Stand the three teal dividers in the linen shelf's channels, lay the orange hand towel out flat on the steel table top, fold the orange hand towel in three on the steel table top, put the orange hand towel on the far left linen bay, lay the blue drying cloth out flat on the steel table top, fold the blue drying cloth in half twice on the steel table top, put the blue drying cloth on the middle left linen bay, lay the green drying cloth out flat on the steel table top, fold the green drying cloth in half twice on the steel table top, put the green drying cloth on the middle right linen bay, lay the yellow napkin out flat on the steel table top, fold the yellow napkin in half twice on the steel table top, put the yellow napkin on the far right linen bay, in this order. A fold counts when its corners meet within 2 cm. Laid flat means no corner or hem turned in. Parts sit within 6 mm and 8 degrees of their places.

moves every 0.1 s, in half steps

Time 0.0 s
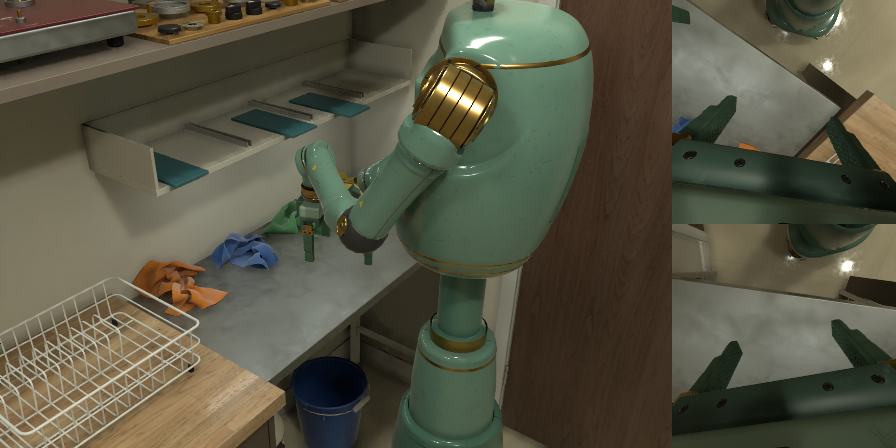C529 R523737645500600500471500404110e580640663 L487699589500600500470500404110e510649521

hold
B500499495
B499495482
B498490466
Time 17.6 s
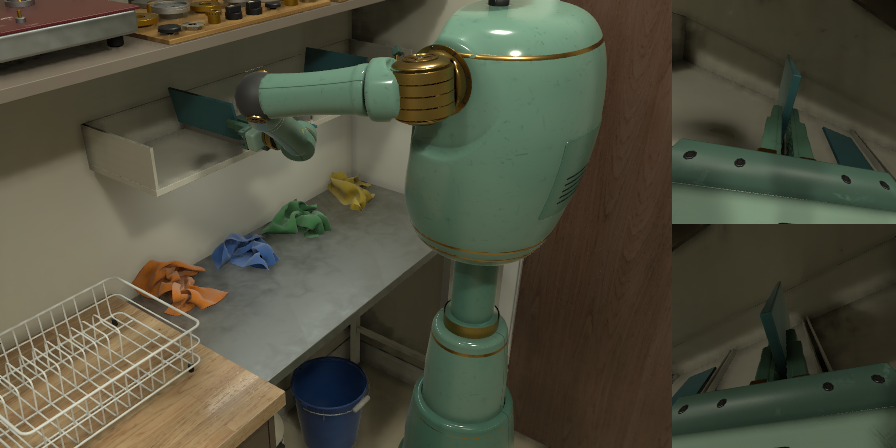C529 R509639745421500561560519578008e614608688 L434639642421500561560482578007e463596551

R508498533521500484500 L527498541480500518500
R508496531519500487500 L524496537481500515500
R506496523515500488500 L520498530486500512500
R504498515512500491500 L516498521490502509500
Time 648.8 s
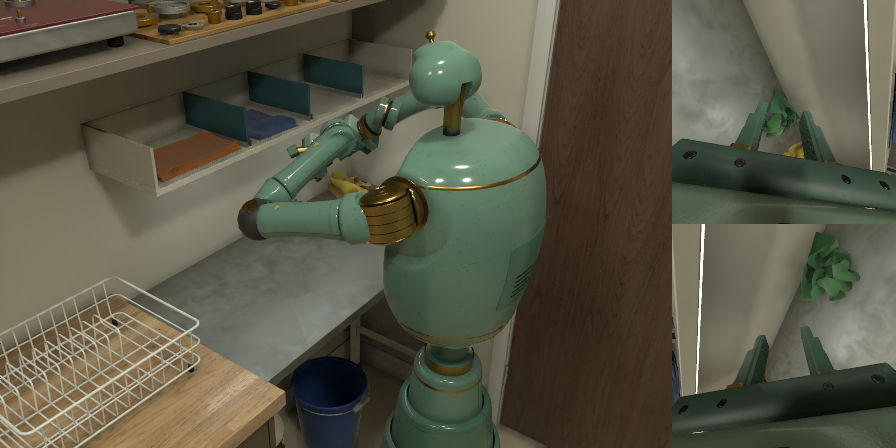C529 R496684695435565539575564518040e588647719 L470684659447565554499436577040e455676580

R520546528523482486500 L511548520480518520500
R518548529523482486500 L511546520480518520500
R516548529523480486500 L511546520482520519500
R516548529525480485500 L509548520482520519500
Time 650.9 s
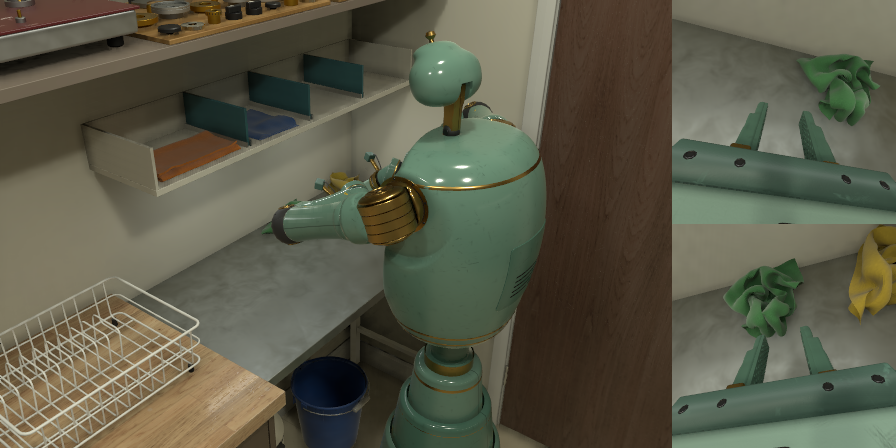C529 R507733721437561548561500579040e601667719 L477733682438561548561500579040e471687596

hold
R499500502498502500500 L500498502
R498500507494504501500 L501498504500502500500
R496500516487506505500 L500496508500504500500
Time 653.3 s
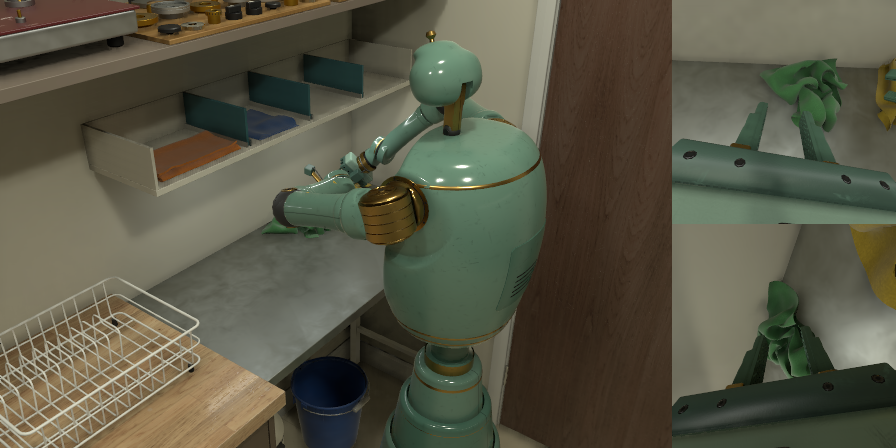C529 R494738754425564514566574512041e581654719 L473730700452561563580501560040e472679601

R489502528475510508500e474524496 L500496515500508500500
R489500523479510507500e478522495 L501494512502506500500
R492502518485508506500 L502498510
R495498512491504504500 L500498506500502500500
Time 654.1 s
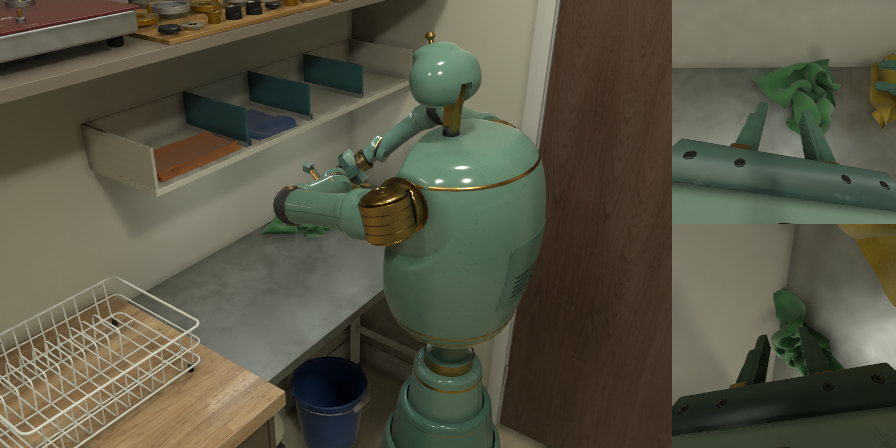C529 R491739760421561508561579494036e576660717 L473729704455561565583500556040e472678602

hold
hold
R498498499
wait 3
R502498500
R502496500 L502496500
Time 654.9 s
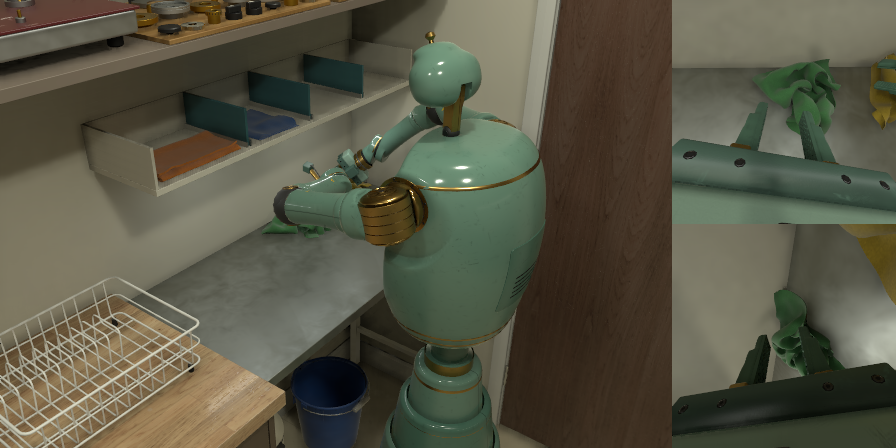C529 R491739760421561508561579494036e576660717 L473729704455561565583500556040e472678602

Re505500503 Le494498501
Re510504506 Le490504502
Re512504507 Le488512501
Re512504507 Le488514501
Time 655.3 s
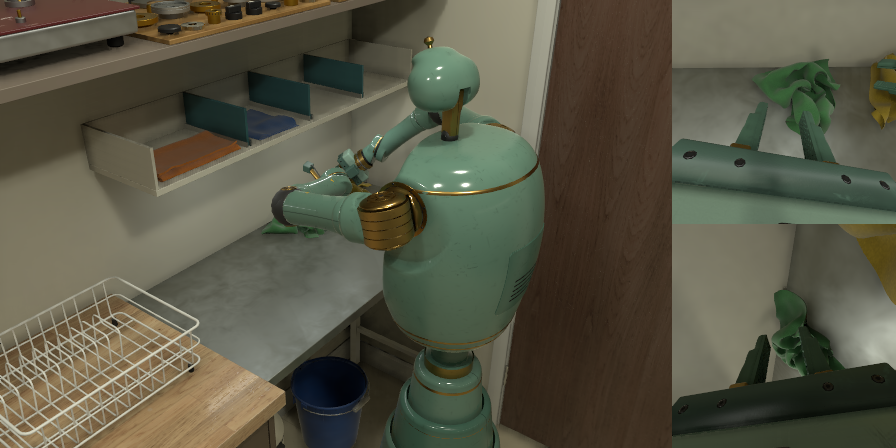C529 R491738760421561508561579494036e577660718 L473729704455561565583500556040e471679602

R500496500e515506509 L500496500e486516502
Re517508508 Le484518502
Re517510510 Le482522503
Re518510508 Le482522503
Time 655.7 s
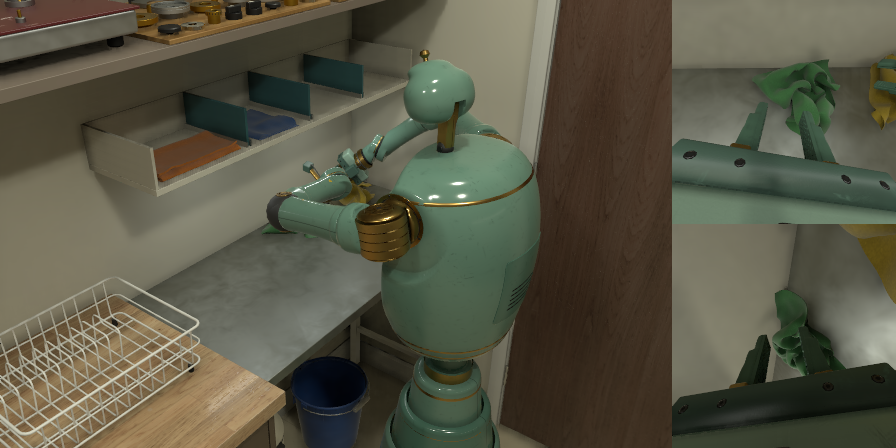C529 R491738760421561508561579494036e581662720 L473729704456561565583500556040e467683603

Re518514508 Le483522504
Re518516508 Le485522504
Re518516508 Le485522504
Re518518506 Le485524506
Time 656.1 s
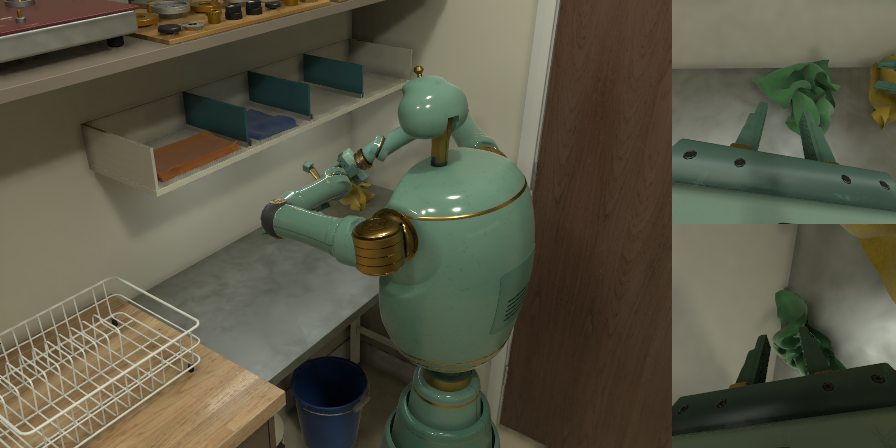C529 R491738760421561508561579494036e585665722 L473729704455561565583500556040e464688604

R501500498e518520506 Le485524506
Re516520506 Le487522505
Re514518505 L500500498e489518505
R500498500e511518503 Le489516505
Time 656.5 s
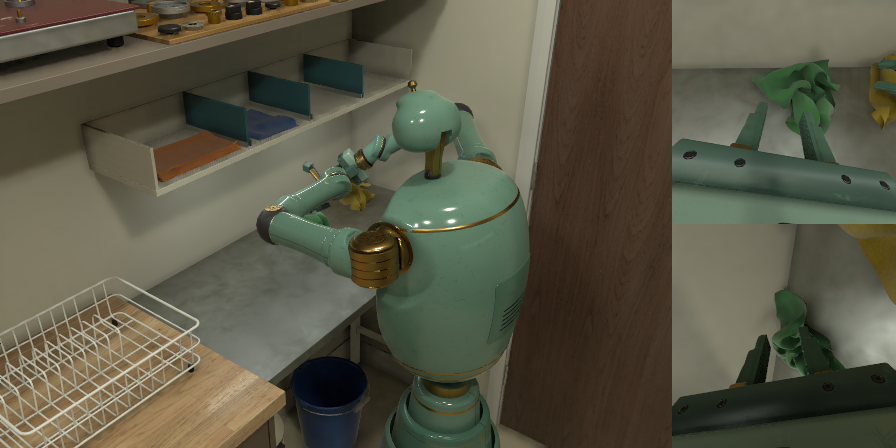C529 R491738760422561508561579494036e588669723 L473729704456561565583500556040e461693605

Re509516504 Le491514506
R500502500e507514502 L500500500e493512504
R500500498e504510501 Le497508503
Re502506501 L502502500
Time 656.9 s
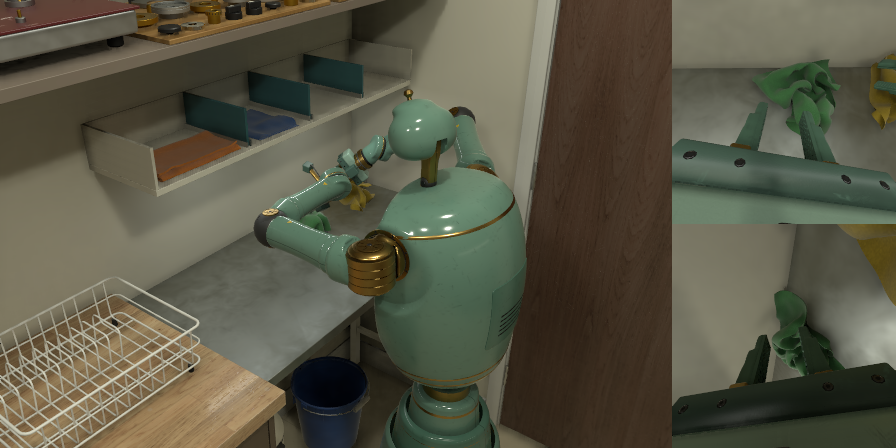C529 R491739760421561508561579494036e590672724 L473729704455561565583500556040e459695606

hold
hold
L500500498
hold
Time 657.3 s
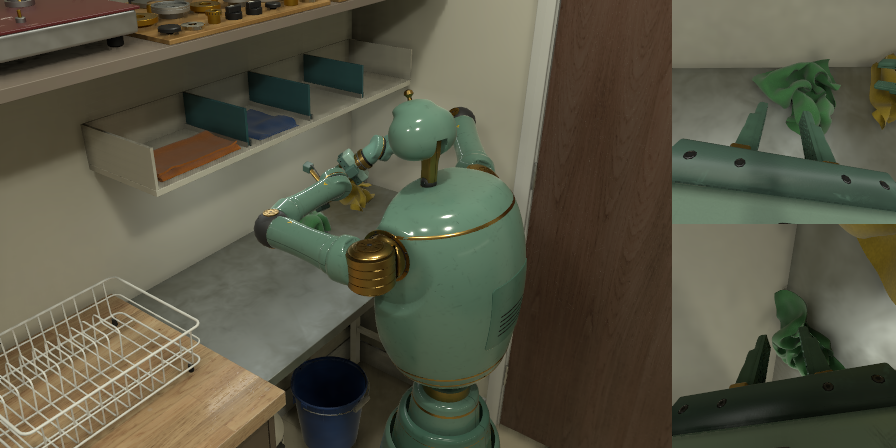C529 R491739760421561508561579494036e590672724 L473729704455561565583500556040e459696606

hold
R502498493501502504500 L498498492500502500500
R504496484502506510500 L494498483500504500500
R504492474504510515500 L491498471500506500500
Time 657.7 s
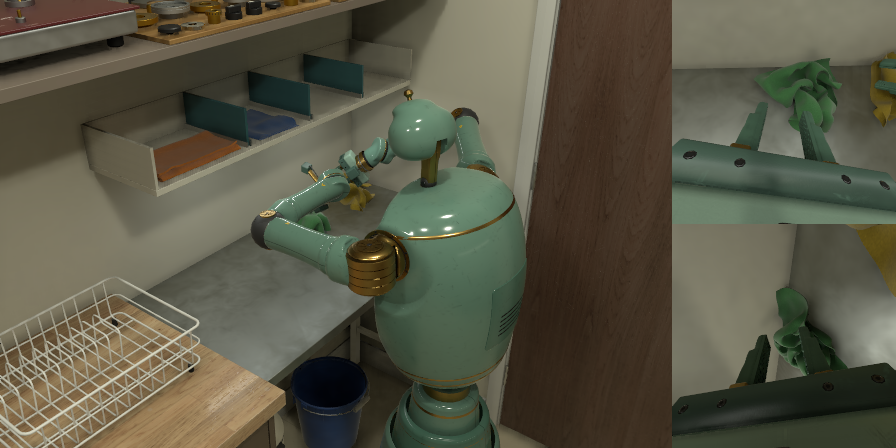C529 R491738758419557511557582493036e593673724 L472729701457561566584501554040e458695604

R504490468503514518500 L489498464498506499500
R503490464503516520500 L486498462498506499500
R501490463504520522500 L484496463498508499500
R499492465501524512500e512506499 L487496466498508499500e482498478
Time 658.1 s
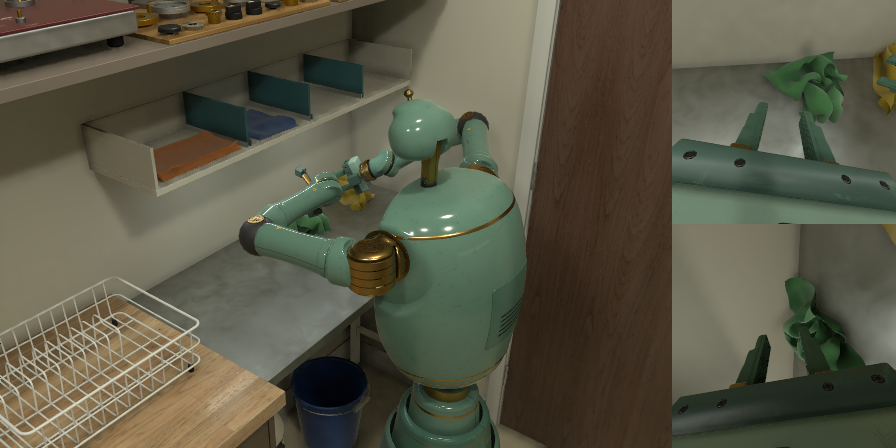C529 R492736751414545524543589487036e600676724 L469728693461563567587500550040e451695596

R497498466496526499500e489484499 L488498468500506500500e478500469
R495504464494528491500e473476499 L486498469500506500500
R494502462494530491500e465478499 L484498471500506498500
R495502464494532491500e461484500 L487498472498506499500
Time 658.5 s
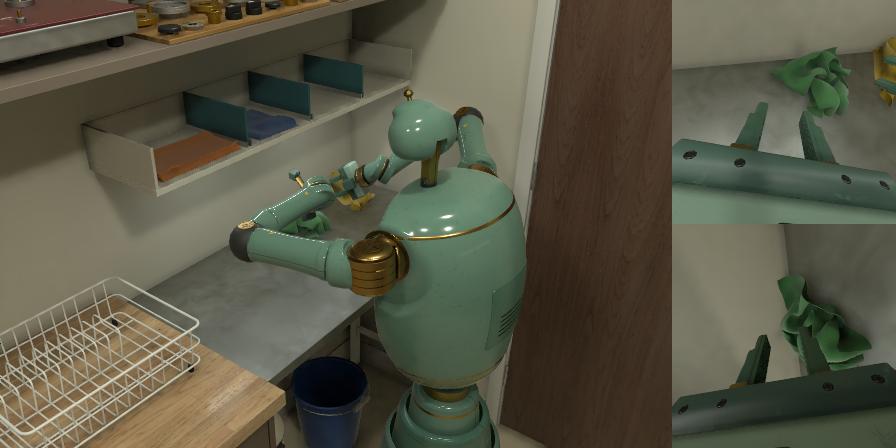C529 R491737743423550540543586474036e596672724 L466728687464563569589500546040e447695589

R494502467496532491500e457492501 L489500474
R491502465496530491500e451496500 L490498478500504500500
R490502461494530491500e446498499 L488498476500506500500
R490502461494532493500e440504499 L488498476498506500500
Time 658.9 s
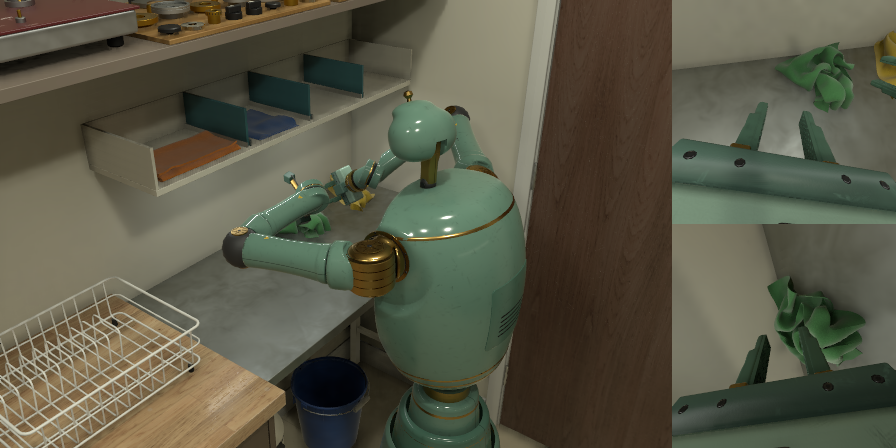C529 R489737735438557553541582461036e586671724 L463728682467563570591501543040e444695583

R488504462494532493500e435506496 L490498476498506499500
R488504462494530493500e432508493 L490498476
R491504463496530491500e433510490 L489500474500504500500
R490502461496530491500e432508486 L487500474500506500500
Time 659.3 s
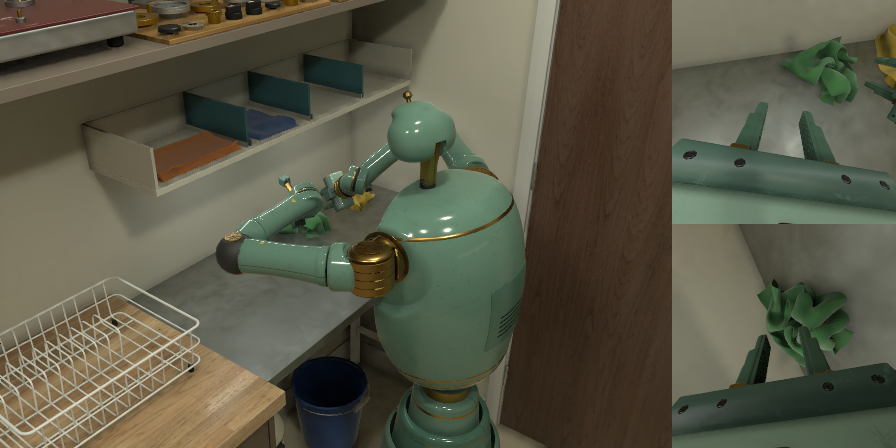C529 R487738727455563563535578448036e572673722 L461728676470564570592501539040e441695576

R488500460494526493500e433498480 L489498472498506499500
R487504458495520495500 L490500469498508499500
R487508458497516497500 L490502469498508500500
R485512456497514497500 L491502471498508500500
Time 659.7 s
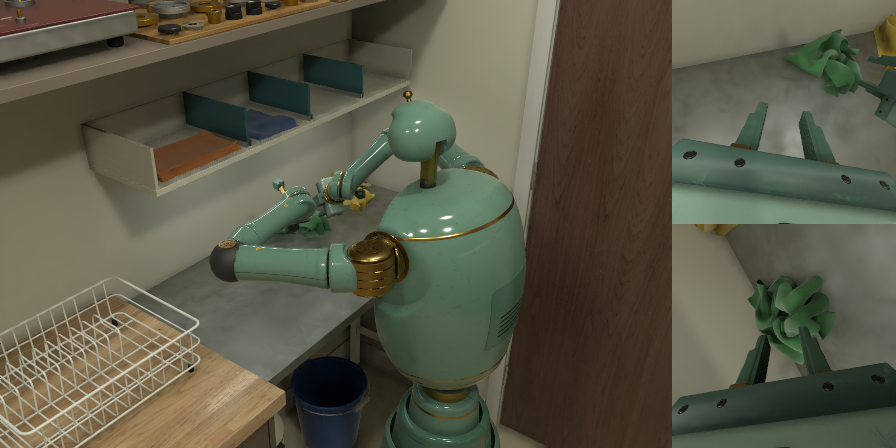C529 R484740718467566567530575441036e558672717 L459728670474565571594501534040e439695568

R484518454495512497500 L491502471498508499500
R486522452496512499500 L488502470500508498500
R486524452496512499500 L488504470500508498500
R487526456495512497500 L491504471498508499500
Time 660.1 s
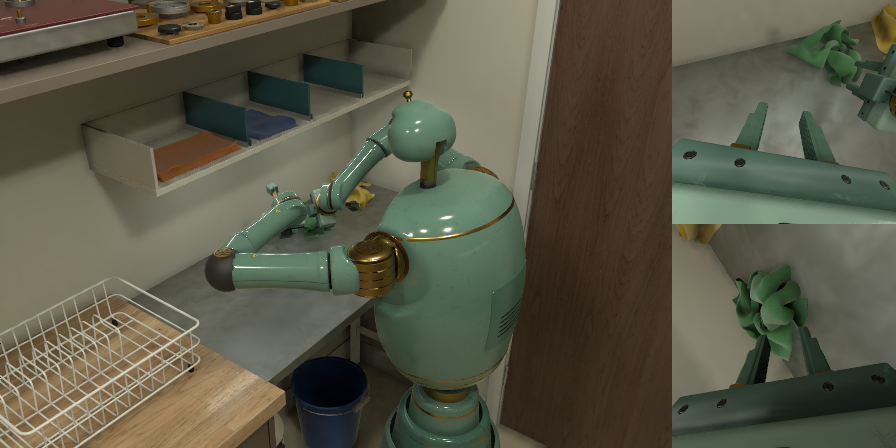C529 R480745707474569568525572436036e547673711 L456729663479566572596500528040e438695559

R486524460495510497500 L493502473498508500500
R490518469496508499500 L495500479500506500500
R495514479 L496500485500504498500
R497508488498502500500 L498500492
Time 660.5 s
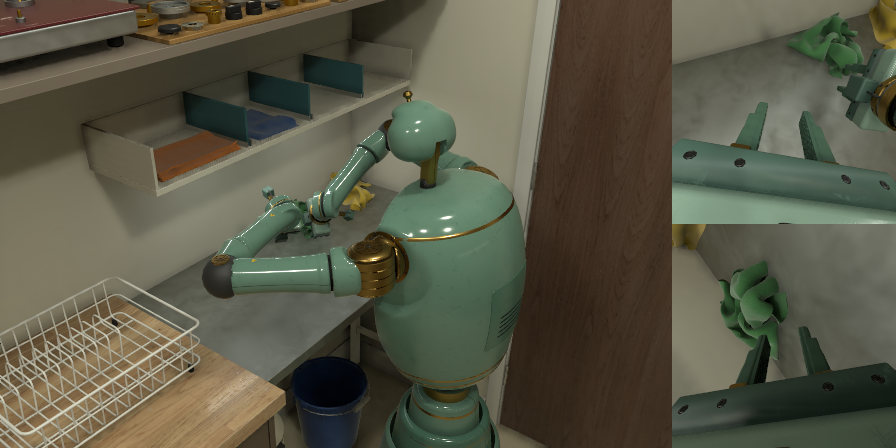C529 R478749701478571567523571433036e539674706 L455729659482567572597500524040e437695553

hold
hold
hold
R501498506500498500497
R503500514500498498491
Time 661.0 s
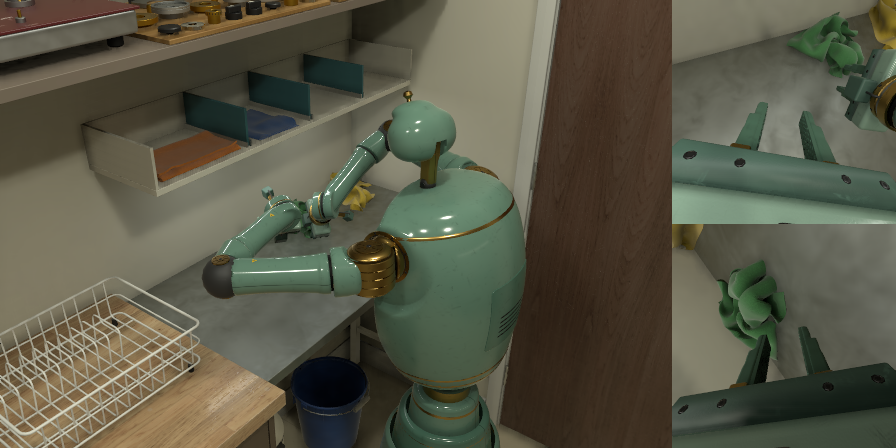C529 R478749702478571567522570433033e539675706 L455729659482567572597499524040e437695552

R505504521498496499500
R507508527496494499492
R507510529496492499500
R506512530496490499492
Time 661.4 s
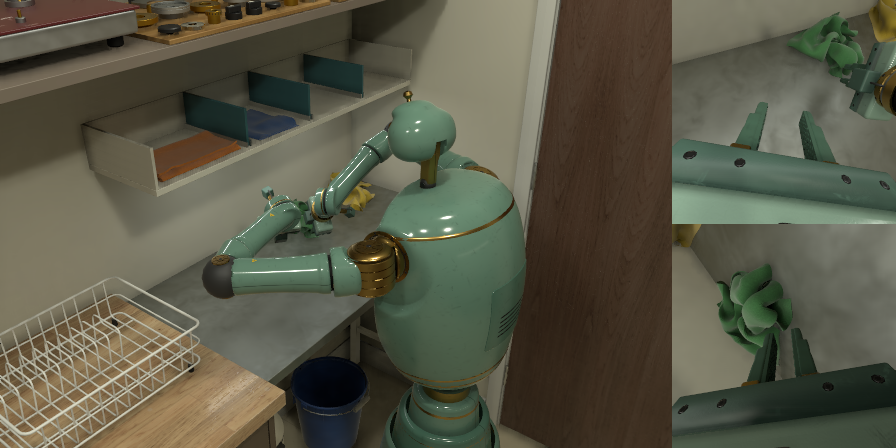C529 R479750707476573564526568432019e544677710 L455729659482567572597499524040e437695552

R503516528496490499500
R502518524496490499496
R501520520496492499500
R501520518498492499495
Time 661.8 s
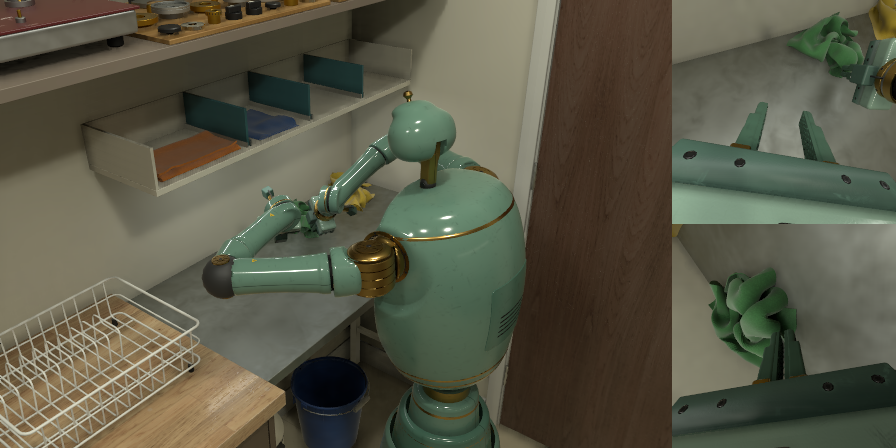C529 R480754712473575560531566432004e550681714 L455729659482567572597499524040e437695552

R500522516498492499500
R499522513498494499500
R497522511
R496522509
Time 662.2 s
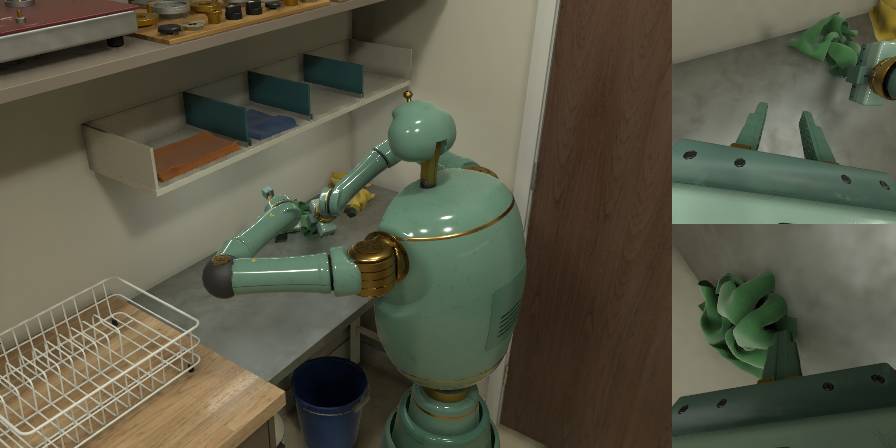C529 R479760716471577557535564432000e551684716 L455729659482567572597500524040e437695552

R497518505
R499512502
hold
hold
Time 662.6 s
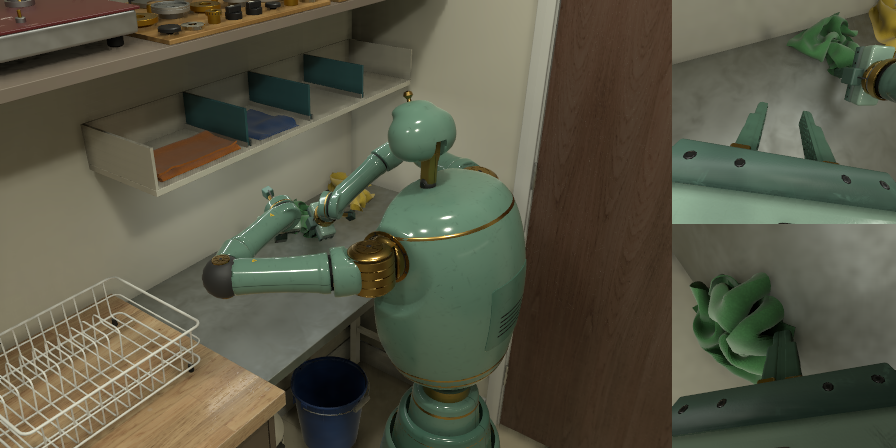C529 R478762717471576558535565432000e551686716 L455729659482567572597500524040e437695552

hold
R505502495
R508504490498498500500
R511504487498498499500
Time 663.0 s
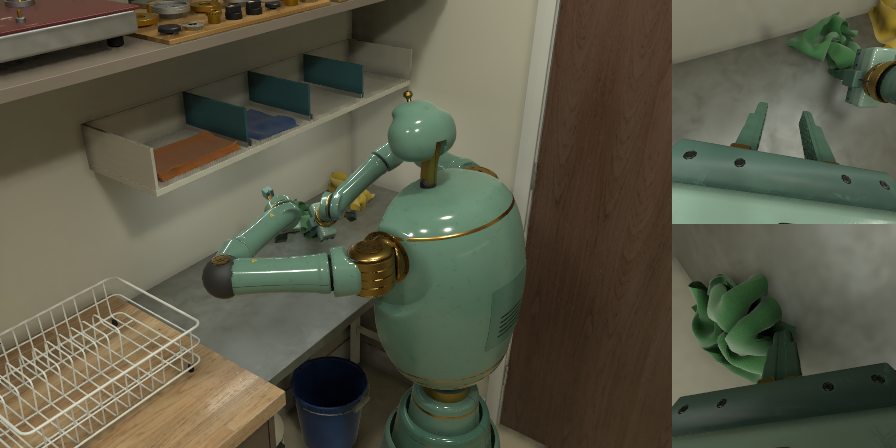C529 R479762716470576557535564432000e551686716 L455729659482567572597500524040e437695552

R514504484498498499500
R520504480498496499500
R521504478498496499500
R521504476498496499500
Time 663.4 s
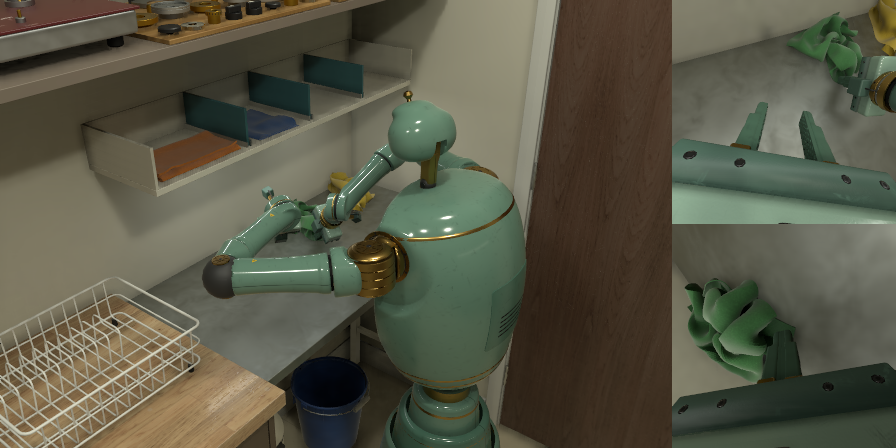C529 R482762712469577556537564433000e553686717 L455729659482567572597499524040e437695552

R521504476498496499500
R521504476497496497500
R519504479
R519504479498498499500
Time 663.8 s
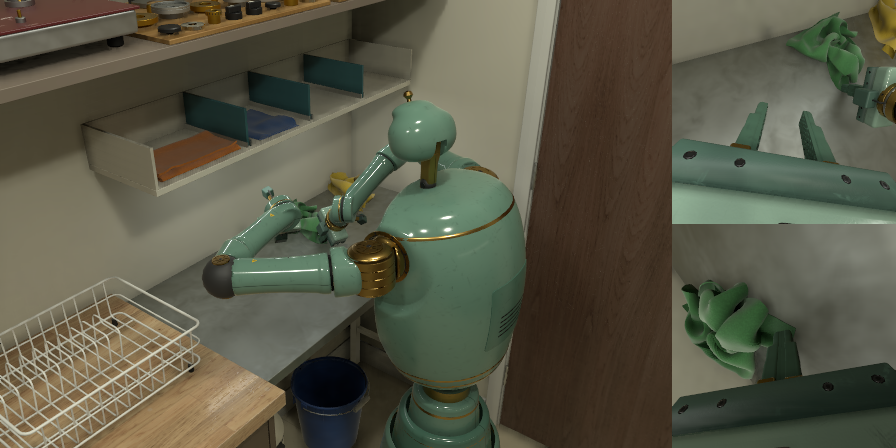C529 R487762707468578554540563433000e554685717 L455729659482567572597499524040e437695552

R521502476498496499500
R521502478498496499500e504492501
R519502479498496499500
R521502476498496499500
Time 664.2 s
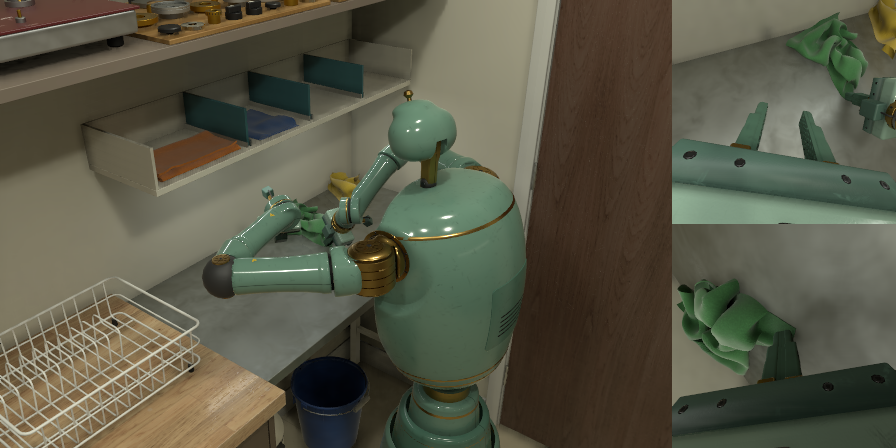C529 R491762702467579552543562434000e555684717 L455729659482567572597500524040e438695552

R521502476498496499500
R519502479498496499500
R519502477498496499500
R521502476498496499500
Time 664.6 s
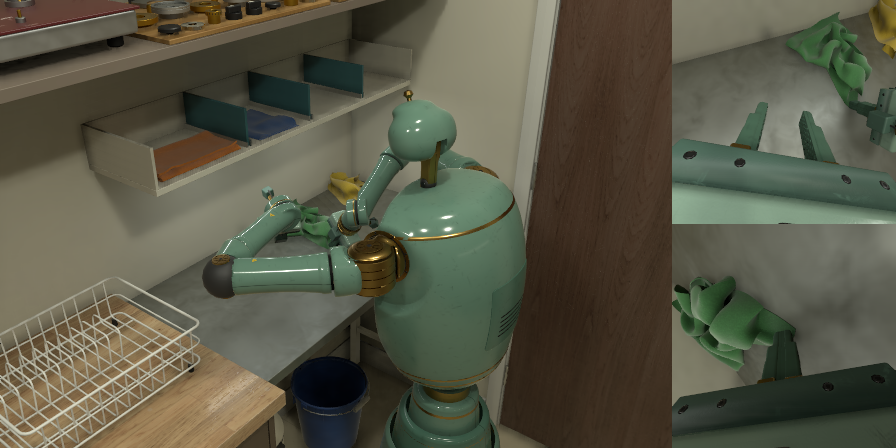C529 R494762698466579550544561434000e555684718 L455729659482567572597499524040e438695552

R521502476497496497500
R519502477
R519502477498496499500
R517504479
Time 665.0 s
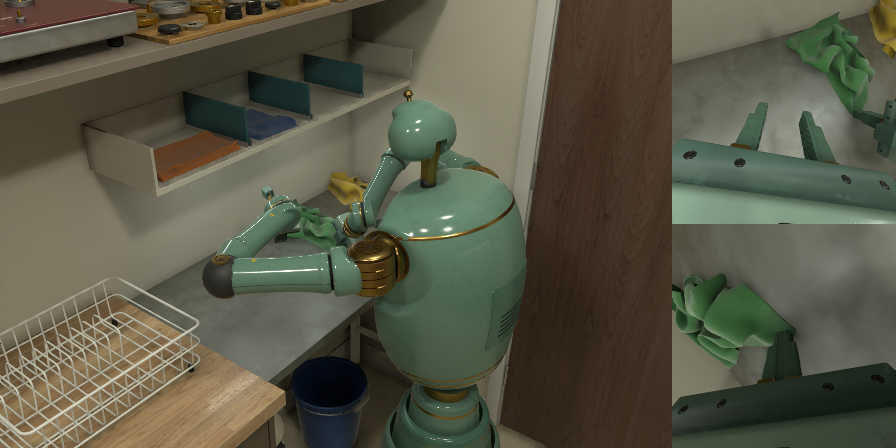C529 R498762693465580548547559435000e555684718 L455729659482567572597499524040e438695552

R516504481500496498500
R512504482
R509504487
R507504494498500499500
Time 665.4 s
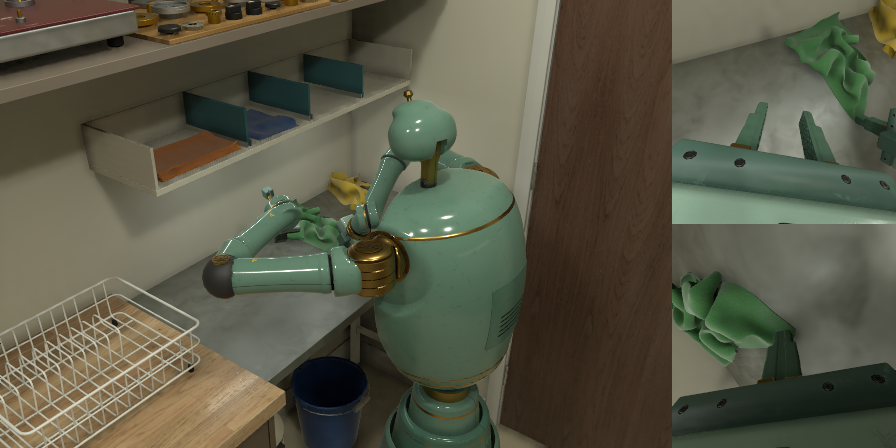C529 R500762690464580548549559436000e554684717 L455729659482567572597499524040e438695552

hold
hold
hold
R502504493 L499500496
R503504487497500497500 L496498493
